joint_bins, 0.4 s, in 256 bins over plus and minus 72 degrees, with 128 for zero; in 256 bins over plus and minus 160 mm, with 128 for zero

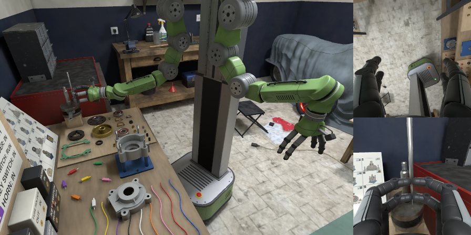R joints 14 -17 31 70 66 27 11, 593 -427 189, 80 -60 0, -60 -80 0, 0, tips 19 -8 130, 18 8 130, -18 7 130, -18 -7 130. L joints 85 -17 52 77 58 -145 121, 114 573 127, 0 0 -100, 85 -53 0, 126, tips 18 74 147, 18 -74 147, -18 -74 147, -18 74 147. Torso joints 771. Base. Camera 864 680 645, -58 -62 -52, -73 69 -1

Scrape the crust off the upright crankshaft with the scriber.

124 130 129 125 129 132 125 0 128 128 128 128 128 128 128 128 128 128 128 128 128 128 128 128 128 128 128 255 128 128 128 128 128 128 128 128 128 128 128 128 128 128 128 128
